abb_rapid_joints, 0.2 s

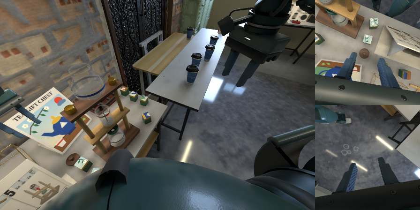R joints 129 73 -103 122 -67 105 -46, 335 -310 446, 0 0 -100, 99 12 0, 46. L joints 89 68 -90 92 111 -94 79, 422 340 304, -22 -30 -93, -81 58 0, 46. Torso joints 488. Base. Head -15 48. Camera 105 -20 654, 65 -17 -74, -26 -97 0
T_ROB_R: MoveAbsJ [129.3,73.1,-102.7,121.7,-67.2,105.1,-46.2], vmax, fine, tool0;
T_ROB_R: g_MoveTo 45.8;
T_ROB_L: MoveAbsJ [88.9,67.5,-89.6,91.8,111.2,-93.8,79.2], vmax, fine, tool0;
T_ROB_L: g_MoveTo 46.1;
Set_torso [488.2];
Set_base [0.0,0.0,0.0];
Set_head [-15.0,48.1];

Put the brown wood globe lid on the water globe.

T_ROB_R: MoveAbsJ [129.4,73.0,-102.6,121.5,-67.0,105.3,-46.2], vmax, fine, tool0;
T_ROB_L: MoveAbsJ [85.6,67.4,-92.7,90.0,109.9,-88.6,75.5], vmax, fine, tool0;
T_ROB_L: g_MoveTo 42.1;
Set_torso [486.3];
Set_head [-15.1,48.0];
